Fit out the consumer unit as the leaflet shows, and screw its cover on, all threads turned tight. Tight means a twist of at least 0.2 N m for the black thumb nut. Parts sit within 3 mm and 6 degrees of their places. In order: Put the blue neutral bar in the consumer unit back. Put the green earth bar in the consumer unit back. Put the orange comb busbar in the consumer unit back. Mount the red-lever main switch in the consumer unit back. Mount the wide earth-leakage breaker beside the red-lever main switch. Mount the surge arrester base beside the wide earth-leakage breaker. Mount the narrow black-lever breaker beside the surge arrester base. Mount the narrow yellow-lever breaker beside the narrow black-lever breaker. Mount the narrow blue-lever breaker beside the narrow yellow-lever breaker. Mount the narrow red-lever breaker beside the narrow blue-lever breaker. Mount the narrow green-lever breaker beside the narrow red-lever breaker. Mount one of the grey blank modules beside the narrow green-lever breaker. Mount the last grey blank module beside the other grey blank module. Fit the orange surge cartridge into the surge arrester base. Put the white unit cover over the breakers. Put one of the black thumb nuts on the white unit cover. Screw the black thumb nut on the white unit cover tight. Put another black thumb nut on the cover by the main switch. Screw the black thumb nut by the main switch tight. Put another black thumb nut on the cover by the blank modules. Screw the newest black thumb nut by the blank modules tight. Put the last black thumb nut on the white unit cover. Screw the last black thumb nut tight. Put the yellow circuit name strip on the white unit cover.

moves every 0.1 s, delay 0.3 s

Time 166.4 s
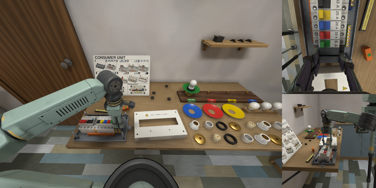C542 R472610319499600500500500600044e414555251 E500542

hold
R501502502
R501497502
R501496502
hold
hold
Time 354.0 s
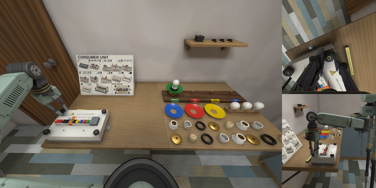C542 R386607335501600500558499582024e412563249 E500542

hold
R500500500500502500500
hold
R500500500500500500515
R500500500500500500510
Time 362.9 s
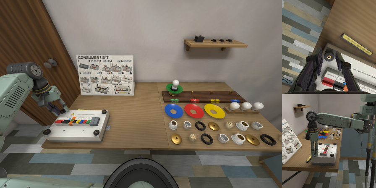C542 R386608335500600500590499543034e412566250 E500542

R500500501500446500500e503485498
R500500500500443500500
R500500500500444500500
R500500500500443500500
R500500500500443500500
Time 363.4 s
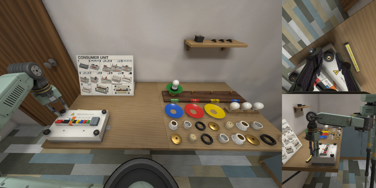C542 R386607335500600500538500592034e413561249 E500542

R500500500500444500500
R500500499500444500500
R500500499500443500500
R500499500501443500500
R500500501501444500500
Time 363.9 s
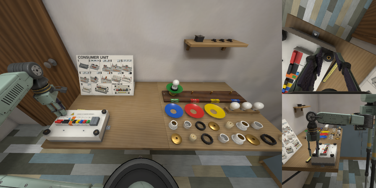C542 R386608334500600500432500574034e413558249 E500542

R500501500500444500500
R500500500500445500500e501497501
R500499500500444500500
R500500500500444500500
R500500500500444500500
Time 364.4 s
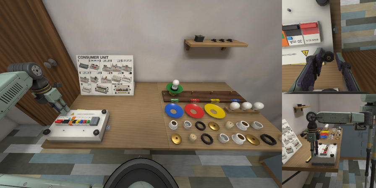C542 R386607334499600500400499490034e414554249 E500542

R500500500500443500500
R500500500500443500500
R500499500500444500500
R500499500500445500500
R500499500500443500500e501495500
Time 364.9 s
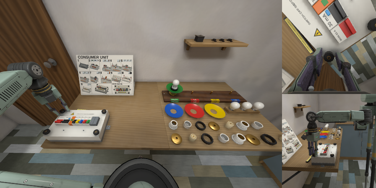C542 R386607334500600499457499410034e416550249 E500542

R500500499500443500500e499500499
R500500500500443500500e497506498
R500500500500444500500
R500500500500444500500
R500500500500444500500
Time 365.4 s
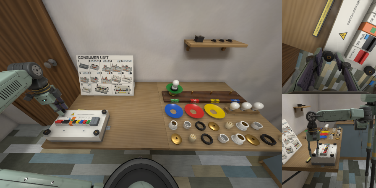C542 R386608334500600500563499423034e416549249 E500542

R500500501500448500500
R501500500500466500500
R500499500500486500500
hold
R500500500500500500466
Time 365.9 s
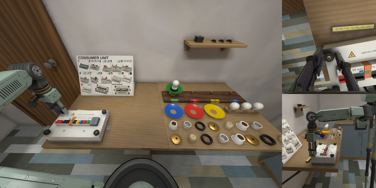C542 R386608335500600500600500491034e418545250 E500542

hold
hold
hold
hold
hold
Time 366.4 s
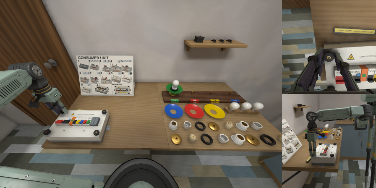C542 R386608335500600500600500493024e418545250 E500542

R500500500500504500500
R500500500500523500500
R500501500500544500500
R500500500500554500500e495515499
R500500500500556500500
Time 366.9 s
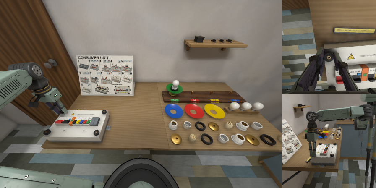C542 R386608335500600500598500480024e418545250 E500542

R500500500500556500500
R500501500500556500500
R500501500500557500500
R500501500500557500500
R500501500500557500500
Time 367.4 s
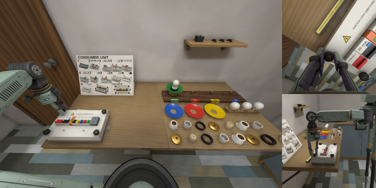C542 R386607334500600499535500406024e415551249 E500542

R500501501500557500500
R500501501500556500500
R500501500500557500500
R500501500500556500500
R500501500500556500500
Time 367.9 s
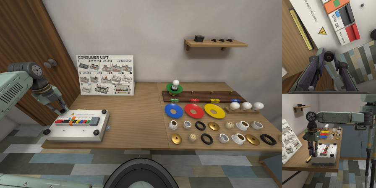C542 R386607334499600500430499429024e414556249 E500542

R500501500500556500500
R501501500500557500500
R501500500500557500500
R501500500500555500500
R500500500499556500500
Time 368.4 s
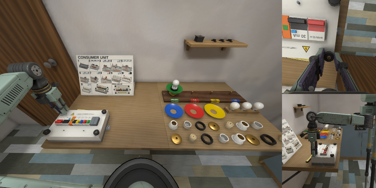C542 R386607334499600500401499514024e413559249 E500542

R500501500499557500500
R500500500500557500500
R500500500500557500500
R500500500500557500500
R500500500500556500500
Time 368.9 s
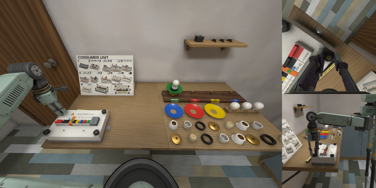C542 R386607335500600501469499595024e413562249 E500542

R500500500500557500500
R500500500500557500500
R500500500500556500500
R500500500500552500500
R500500500500534500500
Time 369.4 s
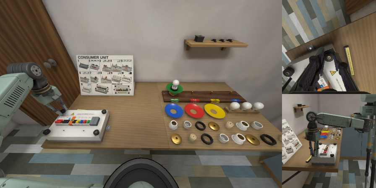C542 R386607335500600501558499581024e412565250 E500542

hold
hold
hold
R500500500500500500514
R500500500500500500510
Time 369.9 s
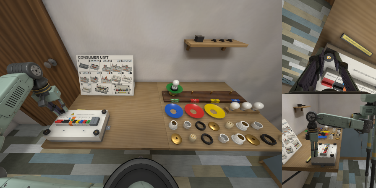C542 R386608335501600500590499543024e412566250 E500542

hold
hold
R500500500500488500500
R500500500500467500500
R500499500500452500500
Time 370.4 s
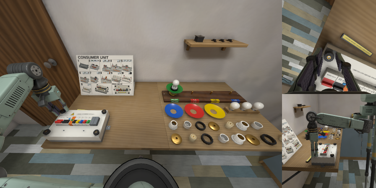C542 R386608335501600500589499545034e412566250 E500542

R500499500500447500500
R500500500500447500500
R500501499500447500500
R500500500500447500500
R500500500500447500500e500499500
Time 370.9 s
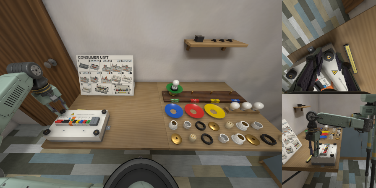C542 R386607335500600501532499595034e412564249 E500542

R500500500500446500500
R500501500500446500500
R500500500500447500500
R500500500500447500500
R500500500500447500500
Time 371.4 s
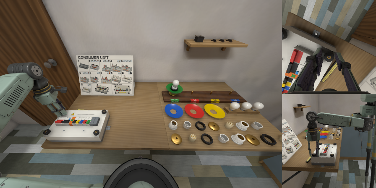C542 R386608334499600500431500572034e412562249 E500542

R500500500500446500500
R500499500500447500500
R499500500500446500500
R500500500500446500500
R500500500500447500500
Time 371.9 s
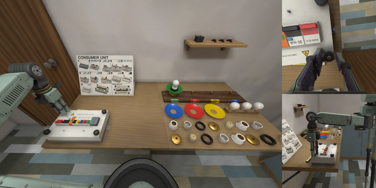C542 R386608334500600500400499494034e413559249 E500542

R500499500500446500500
R500500500500447500500
R500500500500446500500
R500500500500447500500
R500500500500446500500
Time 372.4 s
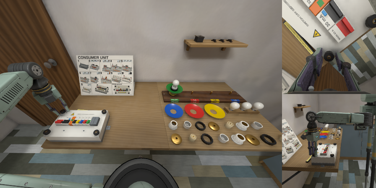C542 R386608334500600499459499409034e414555249 E500542

R500500500500446500500
R500500500500458500500
R500500500500478500500
hold
hold
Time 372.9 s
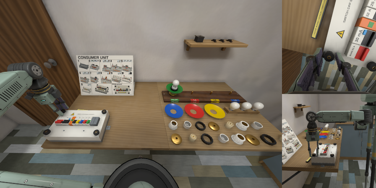C542 R386608334501600500542499409034e415551249 E500542

R500500500500500500466
hold
hold
hold
hold
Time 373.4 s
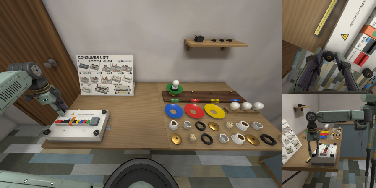C542 R386608334501600500544499410027e416551249 E500542

hold
R500500500500512500500
R500500500500533500500
R500500500500548500500
R500500500500552500500
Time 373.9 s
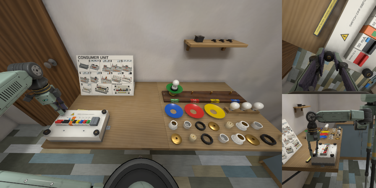C542 R386608334501600499531499405024e415551249 E500542

R500500500500553500500
R500500500500553500500
R500500500500554500500
R500500500500554500500
R500500500500553500500
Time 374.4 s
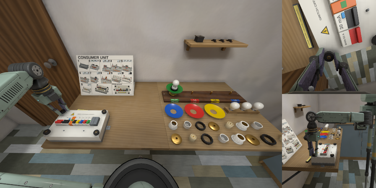C542 R386608334500600499448499415024e414555249 E500542

R500500500500554500500
R500500500500554500500
R500500500500555500500
R500500500500553500500
R500500500500553500500
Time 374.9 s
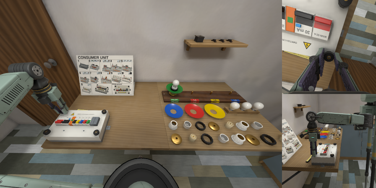C542 R386608334499600500400499506024e413559249 E500542

R500500500500549500500
R500500500500540500500
R500500500500528500500
R500500500500520500500
R500500500500513500500
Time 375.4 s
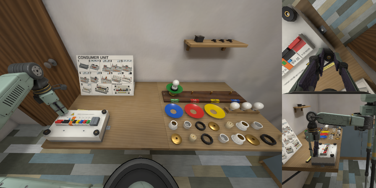C542 R386608335499600500437499577024e413561249 E500542

R500500500500508500500
R500500500500506500500
R500499500500504500500
R500499500500503500500
hold
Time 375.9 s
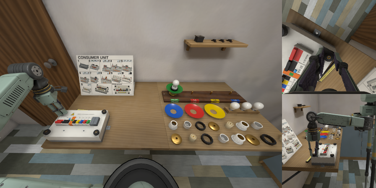C542 R386608335499600501451499587024e413562249 E500542

hold
hold
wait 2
R500498500
hold
hold
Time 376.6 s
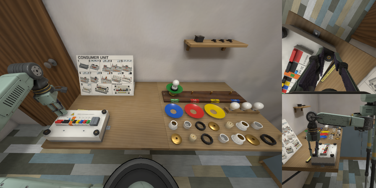C542 R386608335500600501453499588024e413562249 E500542

R500498500500512500500
R500498500500522500500
R500498500500521500500
R500498500500515500500
R500498500500510500500
R500498500500507500500
hold
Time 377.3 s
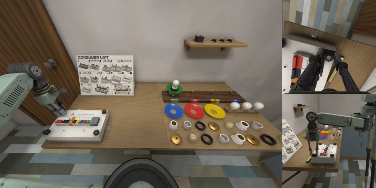C542 R386608335500600501478499597024e412563249 E500542

R500498500500503500500
hold
hold
R500498500500512500500
R500498499500523500500
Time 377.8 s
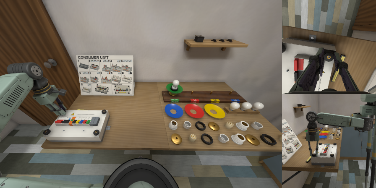C542 R386608335500600501484500599024e412563249 E500542

R499499499500522500500
R499499500500515501500
R499499500500509501500
R499499500500506500500
R499499499500504500500
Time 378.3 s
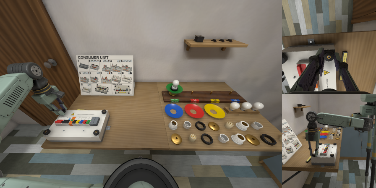C542 R386608335500600500511500599024e412563249 E500542

R499499499500503500500
hold
hold
R500499499500500500515
R500499499500500500511
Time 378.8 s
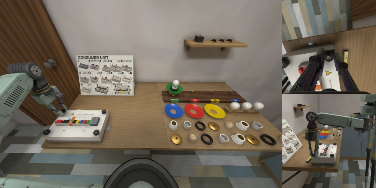C542 R386608335500600500518500598024e412564249 E500542

hold
hold
R500499500
R500489500
R500480500e504481501
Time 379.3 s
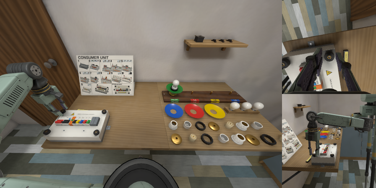C542 R386607334500600500518500598035e412563249 E500542

R500483500
hold
hold
hold
hold
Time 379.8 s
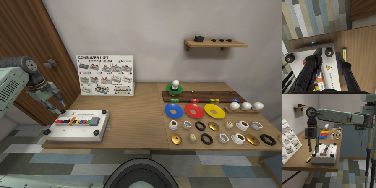C542 R386602334500600501518499598035e413558250 E500542

hold
hold
R500501499
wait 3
R512498512500500500491
R524497524
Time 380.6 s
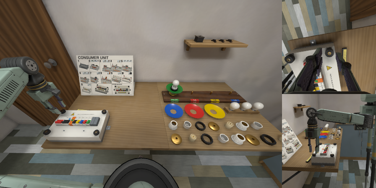C542 R386602334500600500518500598035e413559250 E500542

R529501528498498501500
R527506524496496501500
R526509522495496501500
R526510520495496501500
R526517513
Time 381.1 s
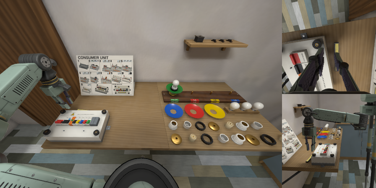C542 R398603345499600497514503599026e414557259 E500542

R523525505499499500500
R515530500
R507531498
R501525497
R500519496
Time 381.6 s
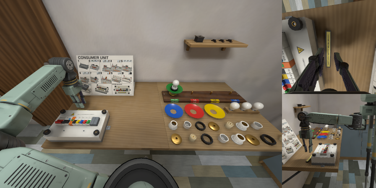C542 R409615350498600492511508599026e415561265 E500542

R500511497
hold
hold
hold
R499502500
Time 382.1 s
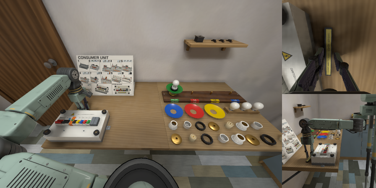C542 R409622349499600493511508599026e413565263 E500542

R499505499
R499506499
R500505500501500500500
R500502501505500499500
R500501502508500499500
R500500501506500499500
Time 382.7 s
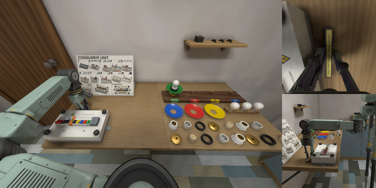C542 R409624348499600493511507599026e413566262 E500542

hold
hold
R500500500500500500474
hold
hold
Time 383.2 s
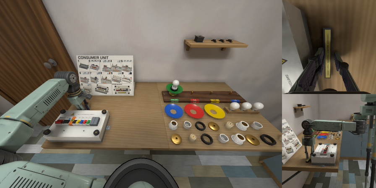C542 R409624349500600501511499599026e412568258 E500542

hold
hold
hold
hold
hold
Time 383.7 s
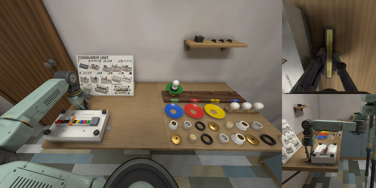C542 R409624349500600501511499599017e412568258 E500542

R500492500
R500483500
R500474500
R500468501
R500466500
R501467499
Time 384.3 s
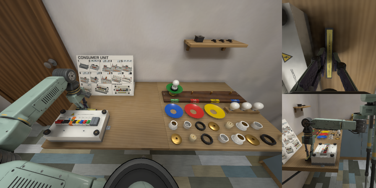C542 R409616349500600501511499599017e413565259 E500542

R501468496
R502471491500499500500
R503477483500498500500
R504485476500498500500
R505492471500497500500
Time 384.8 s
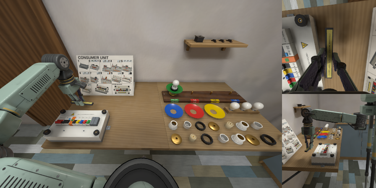C542 R409601347500600501511499599017e415556258 E500542

R506496468499497499500
R506498466499498499500
R505499466499498499500
R505501466500497500500
R505502466500497500500
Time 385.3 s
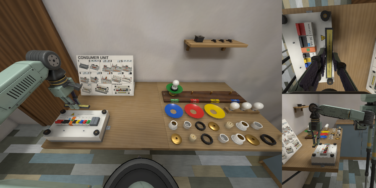C542 R412596330500600501506499600017e415554243 E500542

R505502467499497499500
R504503468499498499500
R504508468499498499500
R504513469
R503516480500499500500e505506479
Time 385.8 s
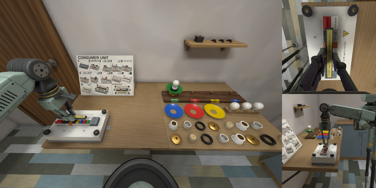C542 R415597314500600501502499600017e417555225 E500542

R502517493
R501515501
R500512503
R500507502
hold
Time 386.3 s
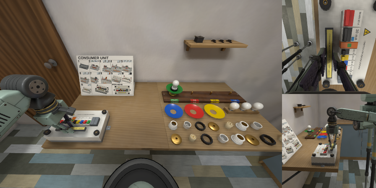C542 R416605306500600501500499600017e418559216 E500542

hold
hold
R500501500
R500503500
hold
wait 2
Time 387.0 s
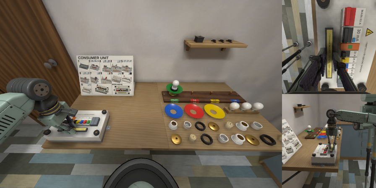C542 R416607307500600501500499600017e418561217 E500542

R500501500
R500502500
R500503500
R500503500
R500503500
R500503500
